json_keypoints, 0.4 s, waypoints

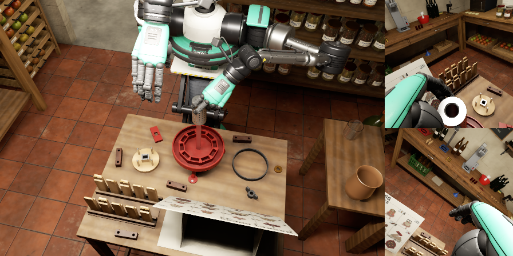R 560 -9 599, -1 0 -100, 100 0 -1, 96, tips 15 -12 123, 21 106 124, 4 106 125, -13 107 122, -28 104 102. L 407 61 359, -14 -43 -89, -94 34 -1, 43, tips 14 -17 124, 24 -75 126, 6 -75 125, -10 -43 56, -22 -42 51. Base. Camera 1075 179 1146, -58 -12 -81, -21 98 0
{"right": {"points": [561.0, -8.9, 719.4, 502.1, -9.2, 599.8, 618.1, -8.8, 598.9], "thumb": [15.0, -12.0, 123.1], "index": [21.1, 105.6, 124.2], "middle": [4.0, 106.2, 125.3], "ring": [-12.5, 106.7, 121.6], "little": [-28.1, 104.4, 102.2]}, "left": {"points": [424.0, 112.7, 466.1, 377.0, 71.3, 359.0, 436.2, 50.1, 359.7], "thumb": [14.3, -16.7, 124.4], "index": [23.8, -74.5, 125.6], "middle": [6.4, -74.6, 125.3], "ring": [-9.7, -43.0, 55.7], "little": [-22.0, -41.8, 51.0]}, "base": [0.0, 0.0, 0.000]}

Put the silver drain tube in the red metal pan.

{"right": {"points": [560.6, -9.0, 719.5, 501.7, -9.3, 600.0, 617.7, -8.9, 599.1]}, "left": {"points": [424.0, 112.4, 456.0, 384.1, 68.4, 349.0, 429.1, 52.3, 349.5], "thumb": [15.2, -32.9, 121.5], "index": [22.8, -66.6, 124.4], "middle": [6.5, -65.6, 122.5], "ring": [-9.9, -42.4, 56.0], "little": [-21.5, -41.1, 51.3]}, "base": [0.2, 0.0, 0.000]}
